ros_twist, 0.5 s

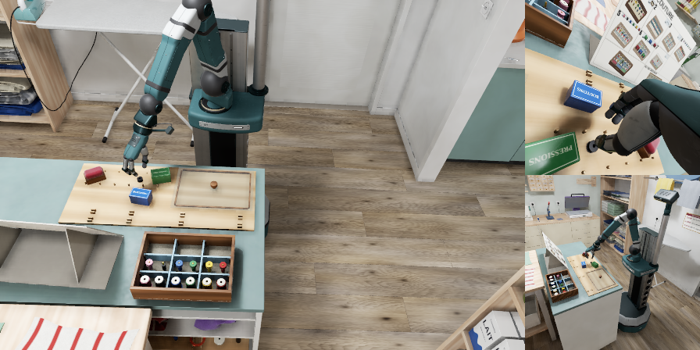R 449 -219 91, 1 0 -100, 85 -52 1, 30, tips 15 24 125, 21 69 126, 4 69 125. Base. Camera 1401 212 1133, -68 0 -73, -5 100 6

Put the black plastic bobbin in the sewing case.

twist: {linear: {x: -0.025, y: -0.014, z: -0.078}, angular: {x: -0.01, y: 0.00, z: -0.06}}
gripper: {position: 0.030}
thumb: {thumb_x: 0.000, thumb_y: 0.000, thumb_z: 0.000}
index: {index_x: 0.000, index_y: 0.000, index_z: 0.000}
middle: {middle_x: 0.000, middle_y: 0.000, middle_z: 0.000}
cmd_vel: {linear: {x: 0.000, y: 0.000}, angular: {z: 0.000}}
